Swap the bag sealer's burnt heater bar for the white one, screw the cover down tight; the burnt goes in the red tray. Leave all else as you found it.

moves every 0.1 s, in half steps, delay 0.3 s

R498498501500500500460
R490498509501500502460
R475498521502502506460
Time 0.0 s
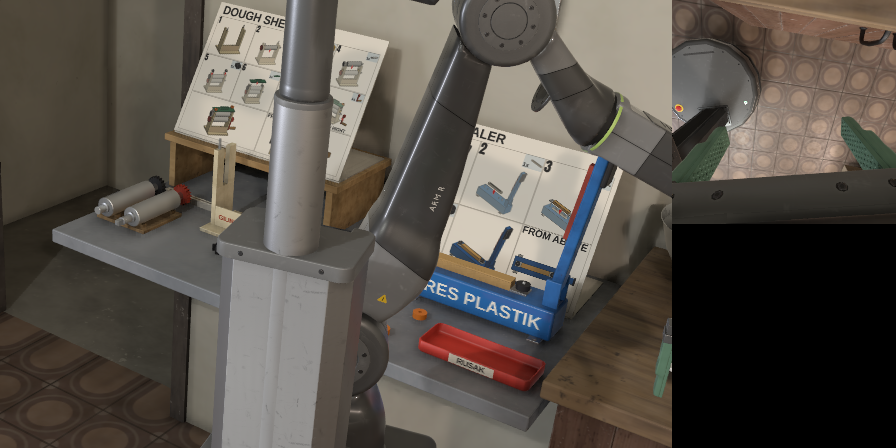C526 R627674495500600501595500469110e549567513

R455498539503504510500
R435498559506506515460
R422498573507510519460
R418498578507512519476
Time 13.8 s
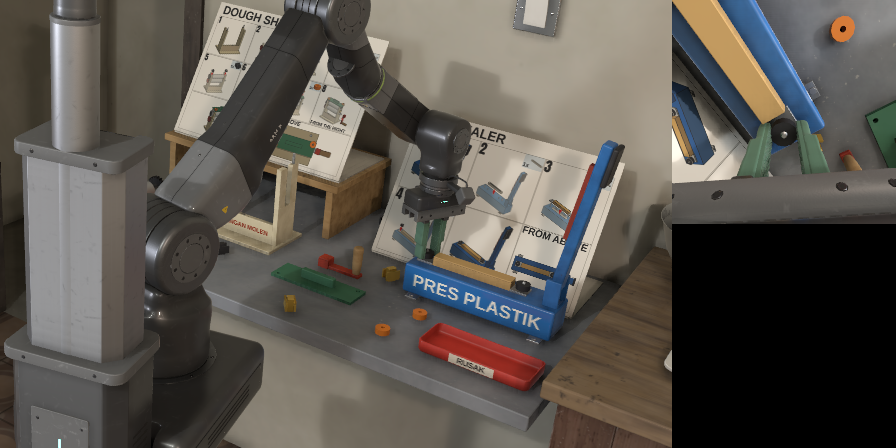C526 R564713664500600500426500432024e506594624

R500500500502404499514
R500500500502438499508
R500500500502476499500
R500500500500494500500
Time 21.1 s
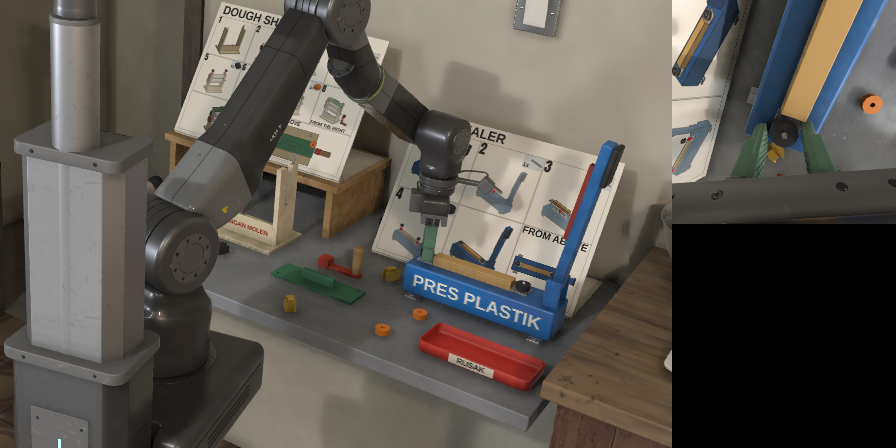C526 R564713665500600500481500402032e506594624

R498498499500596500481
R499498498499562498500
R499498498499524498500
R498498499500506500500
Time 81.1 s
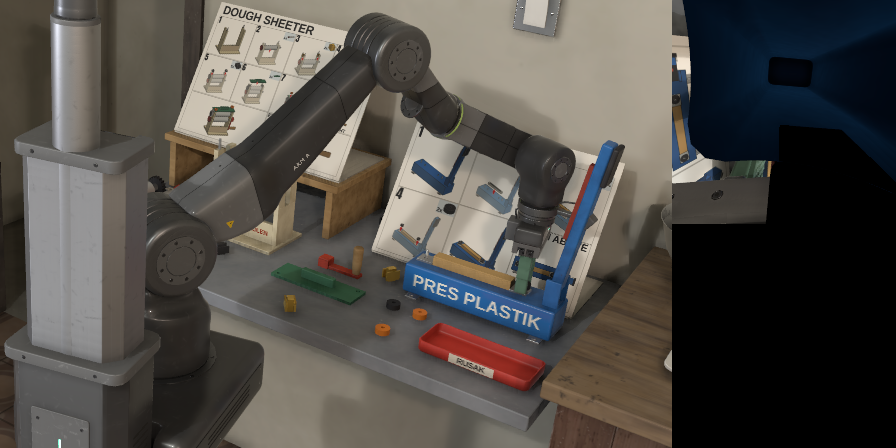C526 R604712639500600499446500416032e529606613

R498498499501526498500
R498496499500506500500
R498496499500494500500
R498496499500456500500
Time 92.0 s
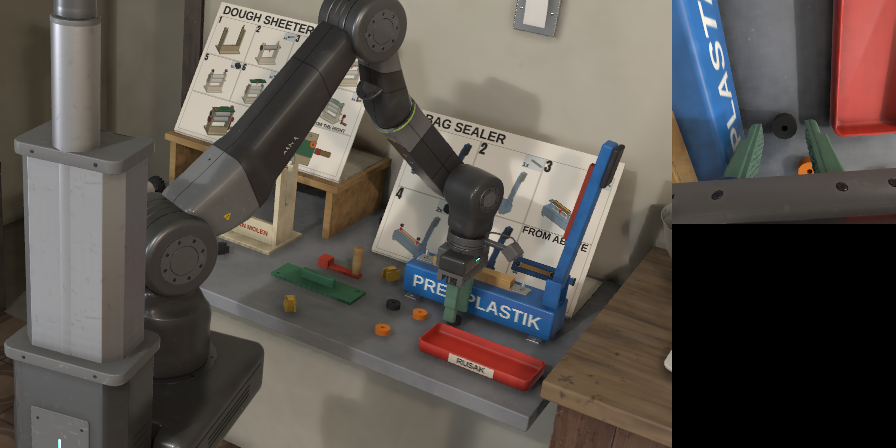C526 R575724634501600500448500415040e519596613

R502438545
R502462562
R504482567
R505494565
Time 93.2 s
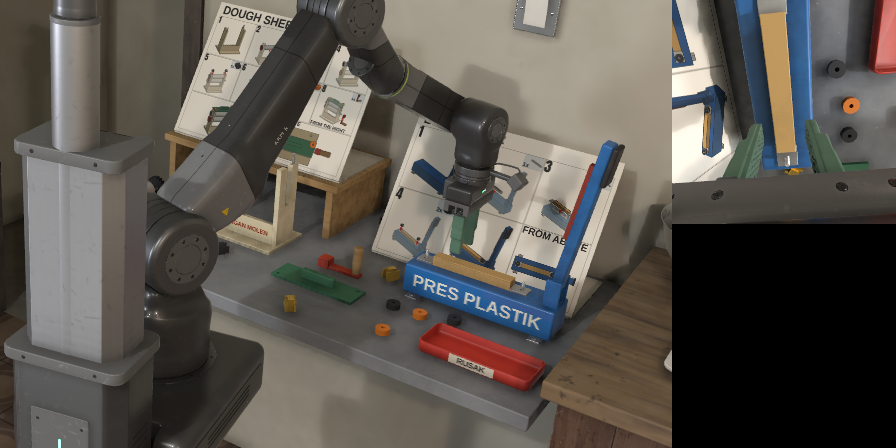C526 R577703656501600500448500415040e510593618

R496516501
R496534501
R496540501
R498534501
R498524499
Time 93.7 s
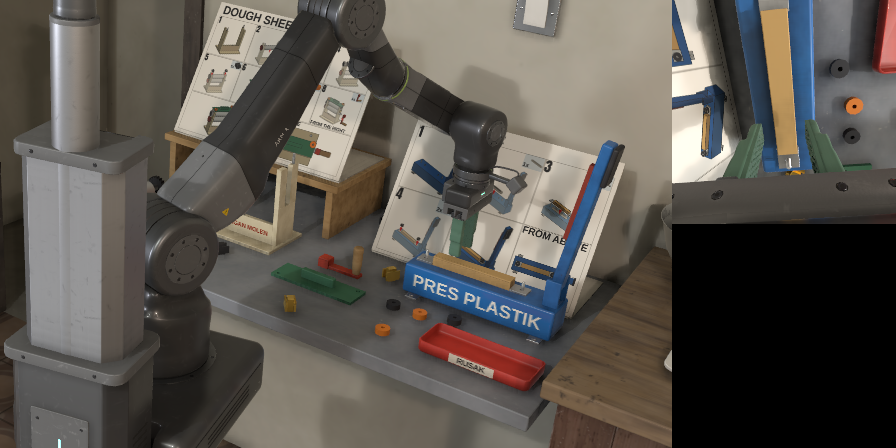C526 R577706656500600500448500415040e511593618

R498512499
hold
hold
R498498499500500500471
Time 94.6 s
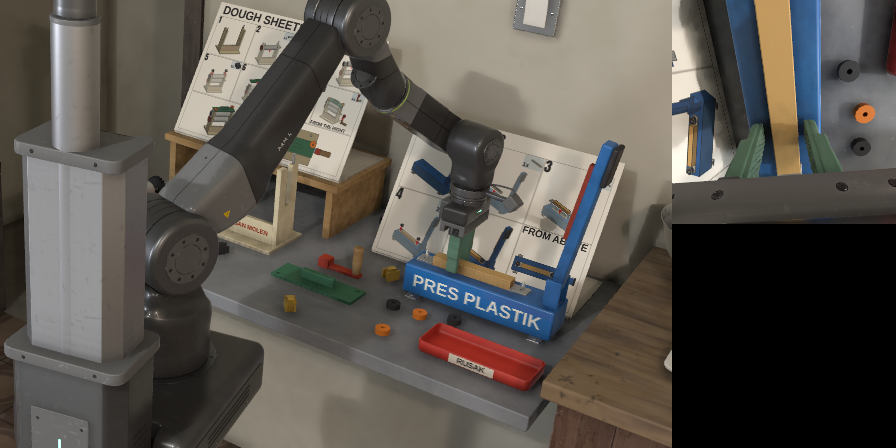C526 R577713657500600500448500415028e513597621

R498492499
R498484499
R499478496
R499476496
R498474499
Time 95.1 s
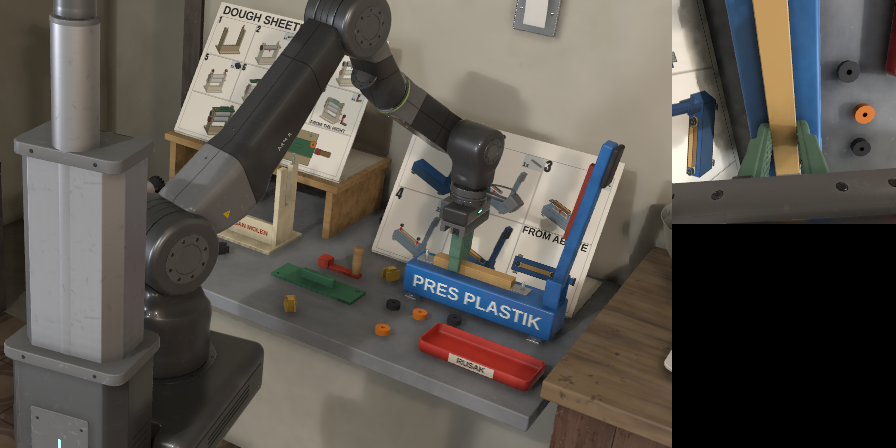C526 R577713656500600500447500415023e513597620

R499472498
R500472500
R500474500
R498480501
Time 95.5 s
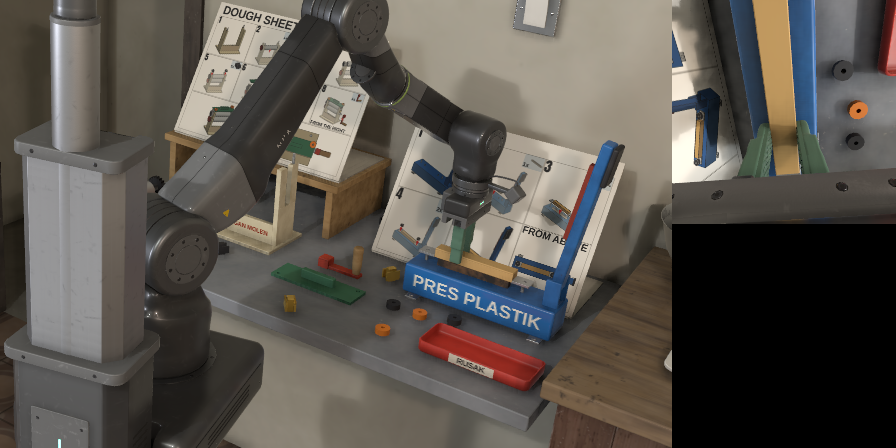C526 R577708656500600500448500415023e512594619

R498488499
hold
hold
hold
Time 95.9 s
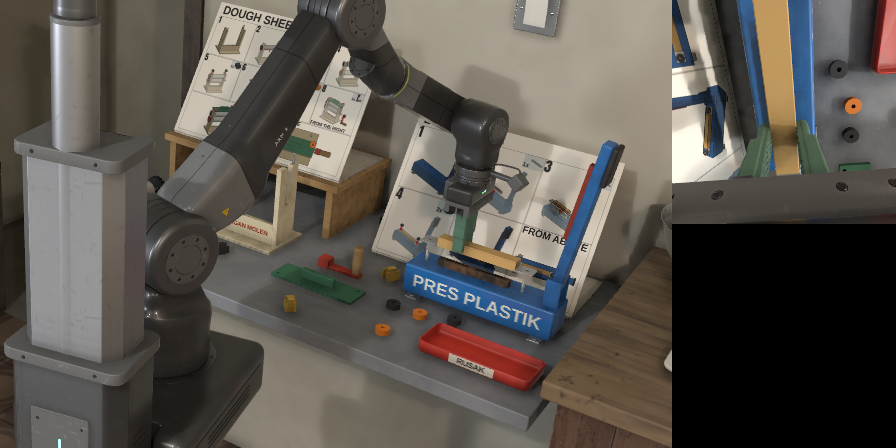C526 R578703656500600500448500415023e511593618

R481498497
R460498496
R434498493
R414500490
R402498491
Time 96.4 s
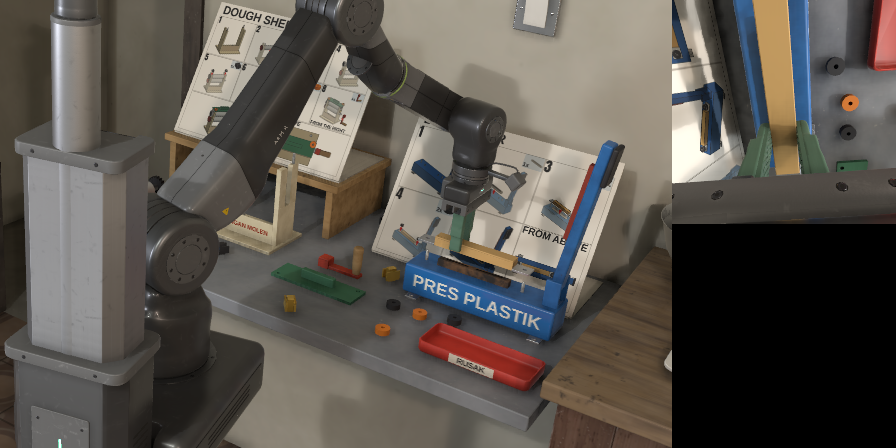C526 R575703656500600500448500415023e510592618

R398498492
R398498492
R398496490
R398496490
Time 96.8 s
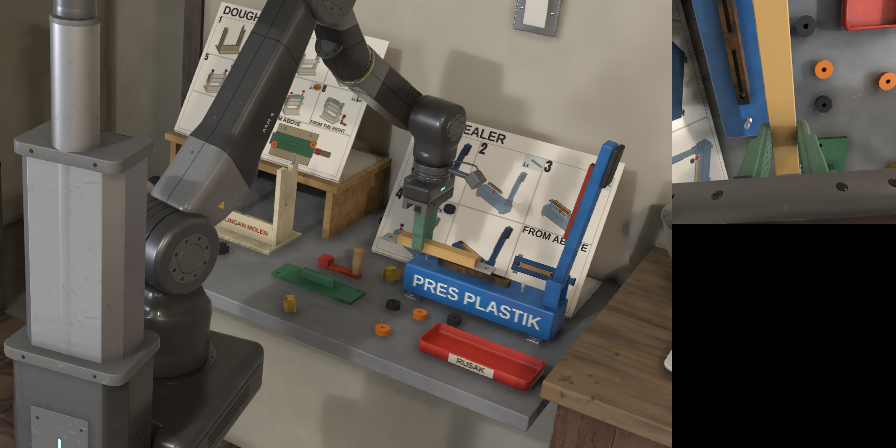C526 R556703654501600500448500415023e500585615

R400498490
R400498490
R400500492
R398502492
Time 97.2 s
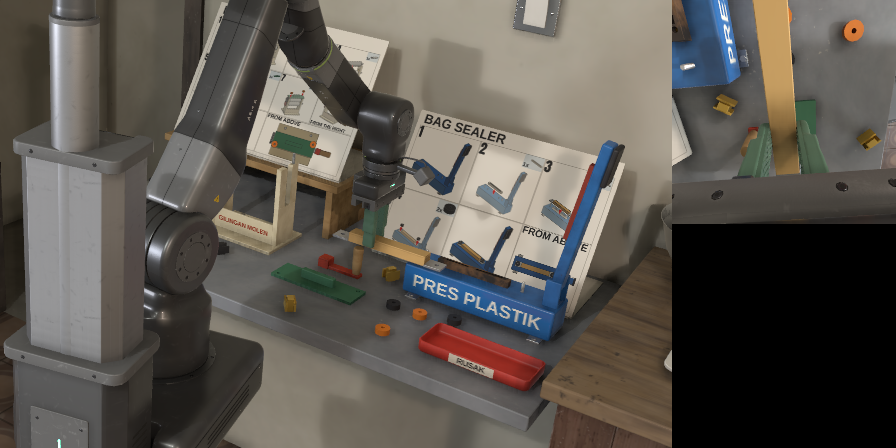C526 R532703652501600500448500415023e484576611

R402506491
R415522492
R432542494
R453564496
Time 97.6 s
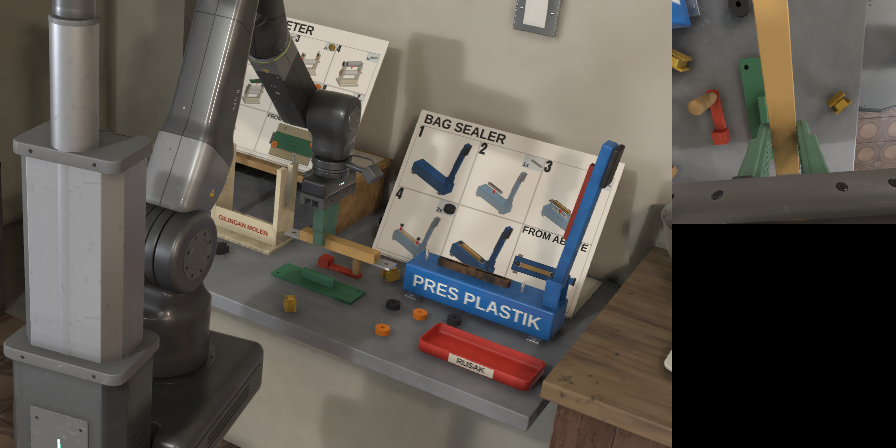C526 R510704650501600500448500415023e473572608

R474578497
R489574499
R498560499
R499542498
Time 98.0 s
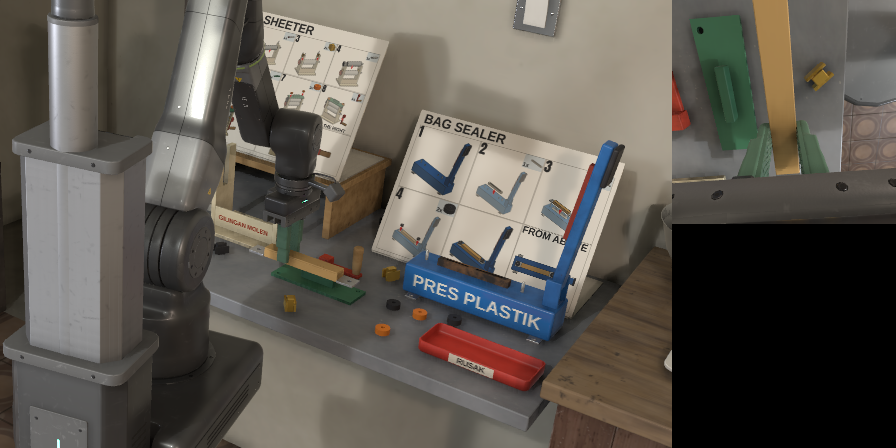C526 R499717649501600499448500415023e471576618

R499526498
R499514498
R501508498500500500518
R502504499
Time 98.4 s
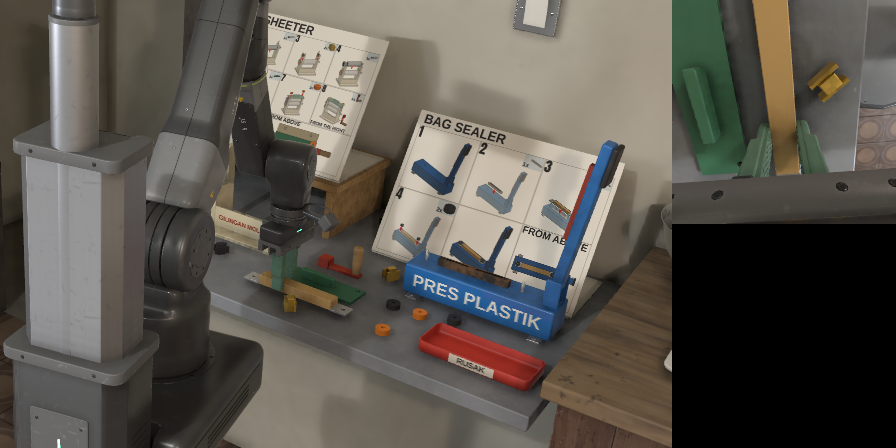C526 R499727649500600500448500415023e474582626

hold
R499500498
hold
hold
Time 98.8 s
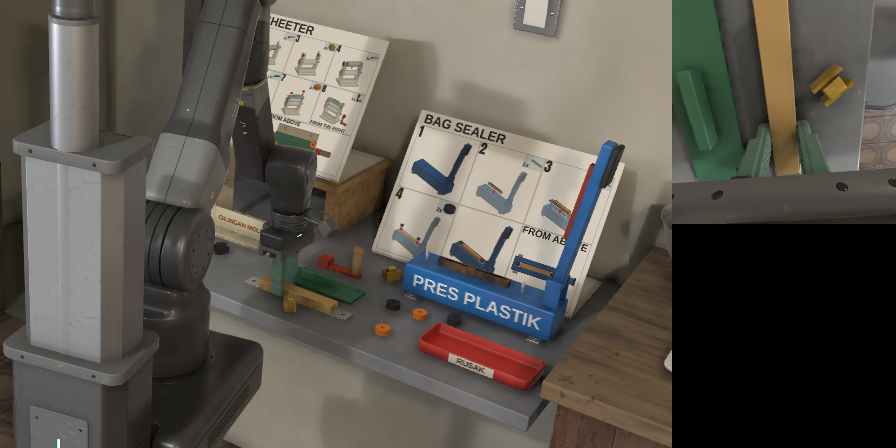C526 R499729650500600500448500415041e475583629

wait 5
R501482498500500500490
R501460498
R501432498
R506414498
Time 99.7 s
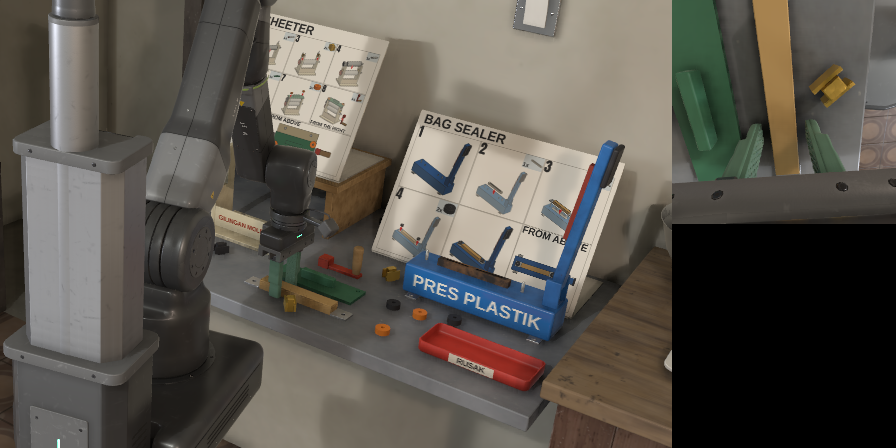C526 R499728649500600499448500415041e474583627

R523414500
R544426503500500500500
R570450506
R591472507
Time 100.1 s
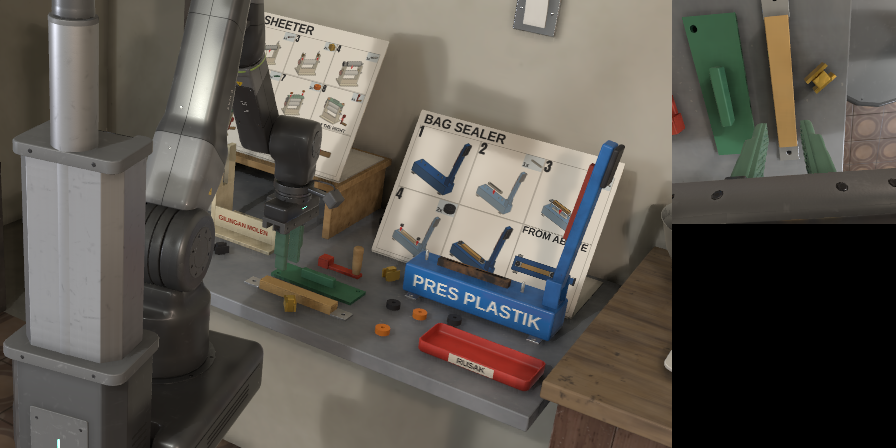C526 R501711649500600500448500415031e471573613

R603488507
R608494508
R605498507
R603498507
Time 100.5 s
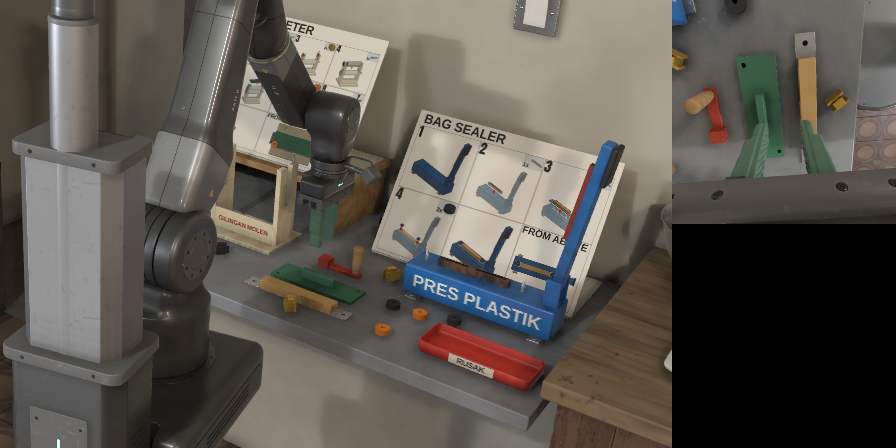C526 R517704651500600500448500415031e475572609

R603498507
R605500507
R605500507
R603498507
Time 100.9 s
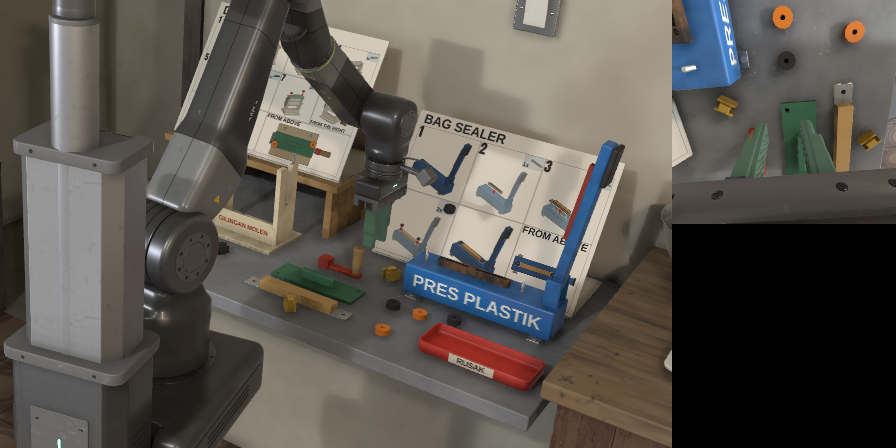C526 R541703653500600500447500415031e488578612

R595498505
R584500504
R563502504
R542502503
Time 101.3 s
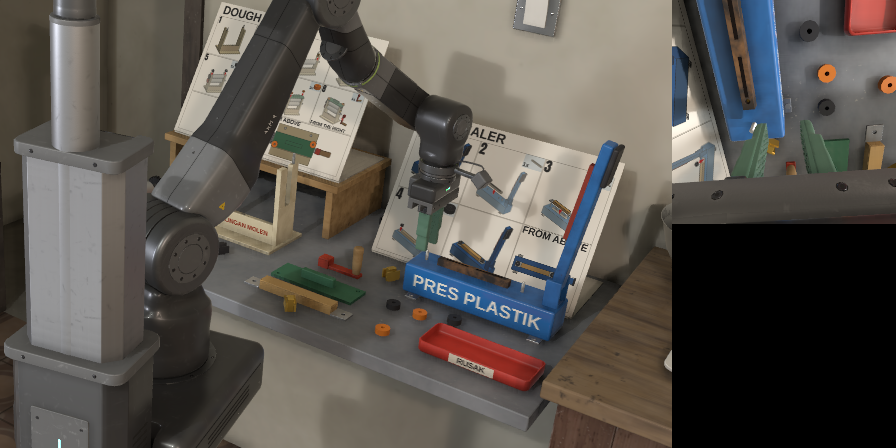C526 R567703655500600500448500415031e504588616

R523500500
R510498499
R504498499
hold
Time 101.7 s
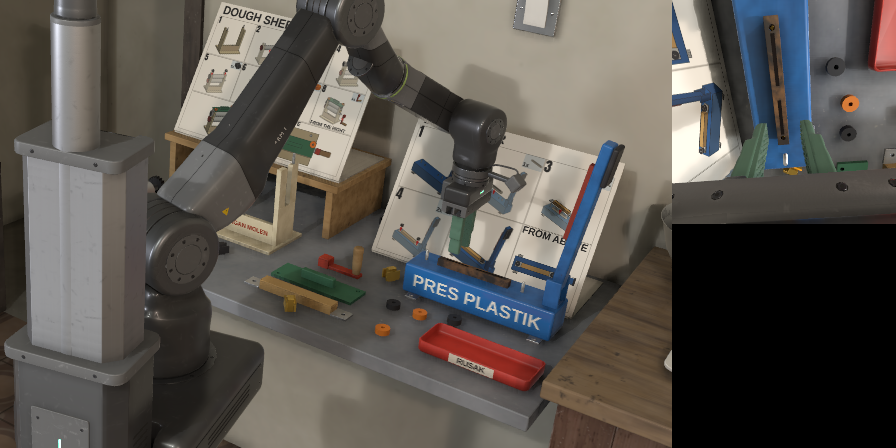C526 R577704656500600500447500415031e510592618

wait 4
R496498499
hold
hold
hold
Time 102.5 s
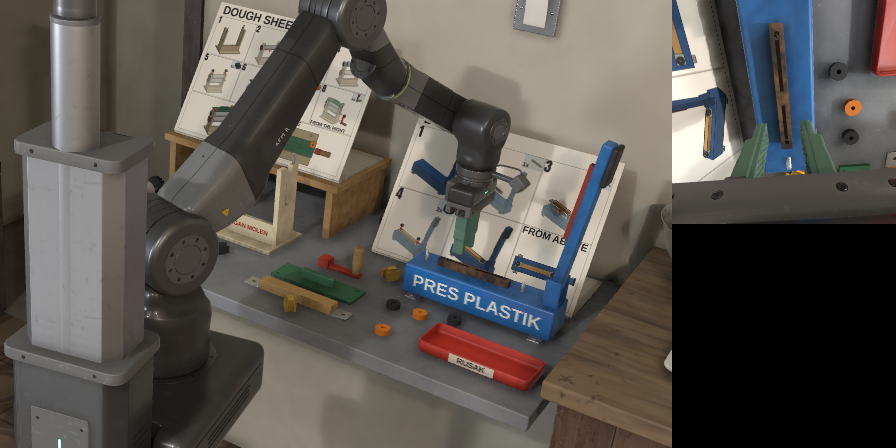C526 R578704656500600500448500415031e511593618

R498516499
R499534498
R499540498
R499534498
R498522499
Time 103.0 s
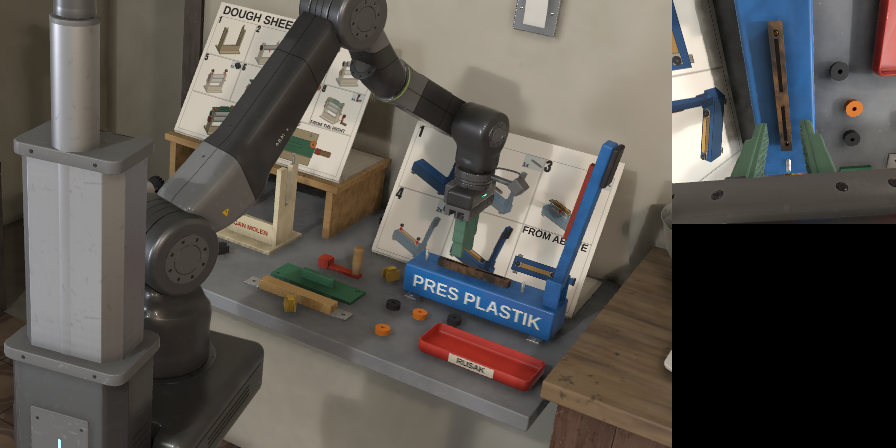C526 R578707656500600500448500415031e511594618

R498510499
hold
R498500499
R498498499500500500469
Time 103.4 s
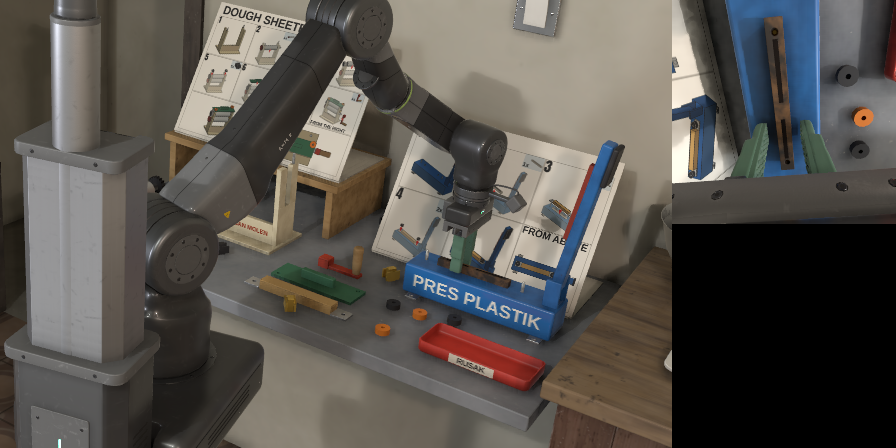C526 R578714656500600500448500415031e514597620

hold
R498498499
hold
hold
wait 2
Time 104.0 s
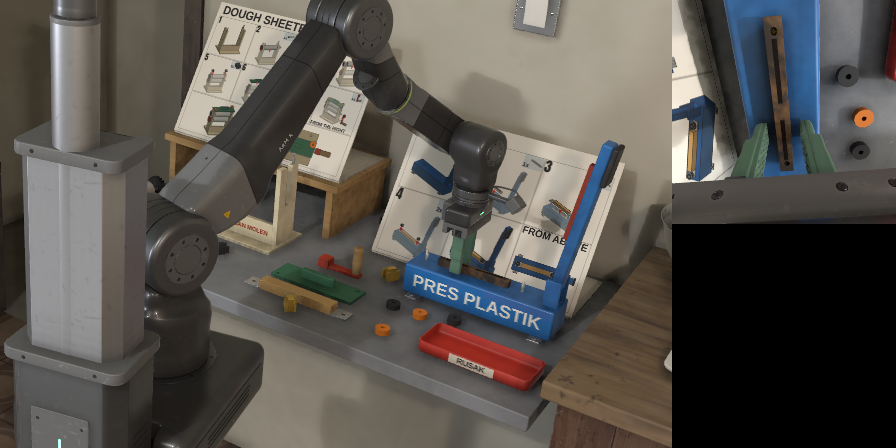C526 R578714655500600500448500415016e514597621

hold
R498490499
R498482499
R498470499
R496464499
R496464499
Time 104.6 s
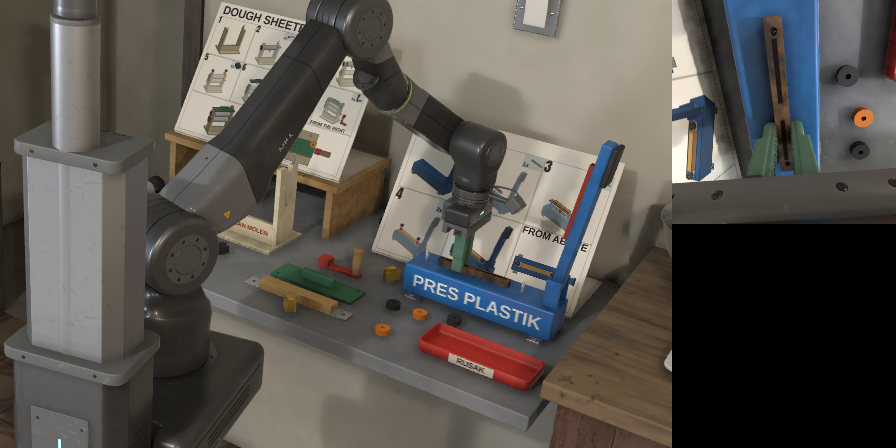C526 R578713655500600500448500415013e514597620

R498470499
R500478500
R499486498
hold
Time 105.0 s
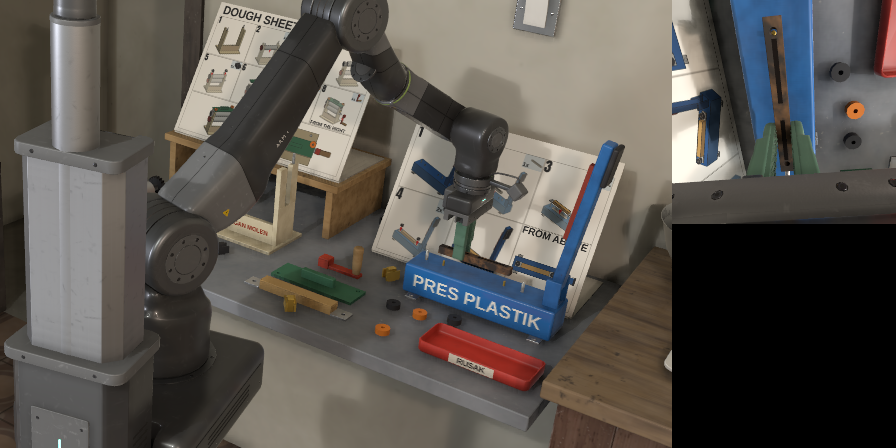C526 R578707655500600500448500415013e512594618

hold
hold
R496496485
R495496466
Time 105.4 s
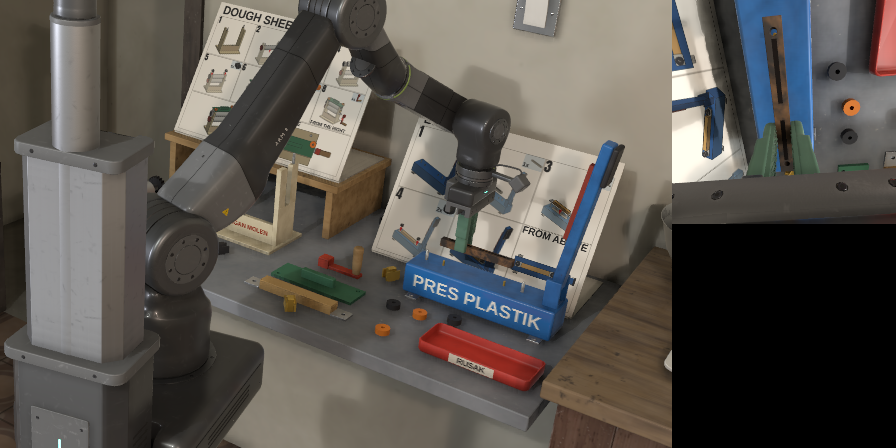C526 R578704655500600500448500415013e511593618

R492496440
R489496420
R488496408500502500500
R487498404
R487498404
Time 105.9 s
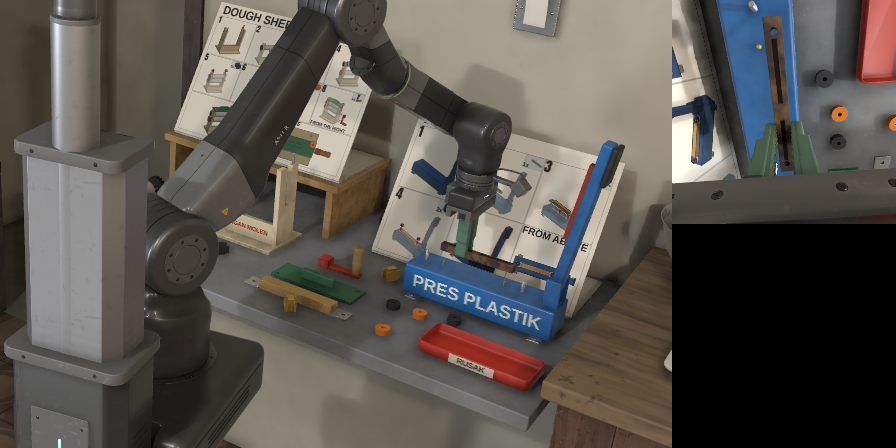C526 R577704646500600500448500415013e510589611

R487500406
R489512414
R490528424
R491542444
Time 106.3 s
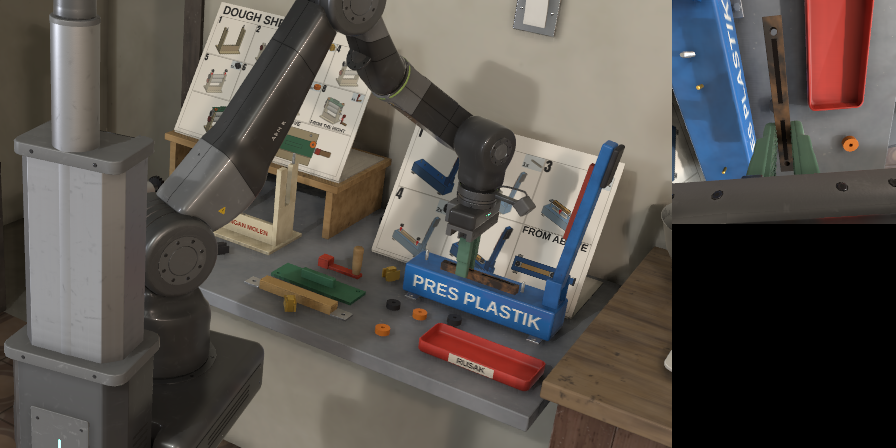C526 R575703628500600500447500415013e509584603

R493548465499502498500
R495540483
R498526492
R499514496500500500500
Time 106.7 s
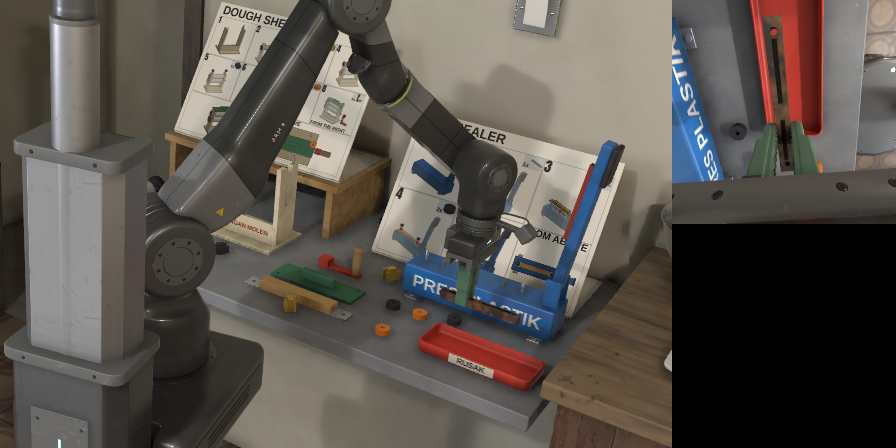C526 R573711611500600500447500415013e513584597

R497508497
hold
hold
hold
